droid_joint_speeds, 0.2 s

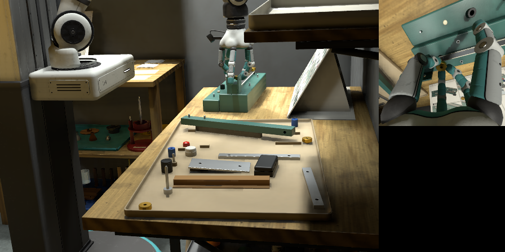R joints -28 23 109 -1 48 14, 503 232 105, 0 -1 -100, 97 24 0, 17, tips 0 -16 145, 89 -29 145, 10 13 146, -11 14 146, -91 -30 145. Torso joints 574. Base. Camera 764 -1410 438, -24 93 -29, 97 24 -6

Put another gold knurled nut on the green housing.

[0.02, 0.03, 0.03, 0.02, -0.07, -0.01, 0.98, 0.000, 0.000, 0.000, 0.000, 0.000, 0.000, 0.000, 0.000, 0.000, 0.000, 0.000, 0.000, 0.000, 0.000, 0.000, 0.000, 0.000, 0.000, 0.00]
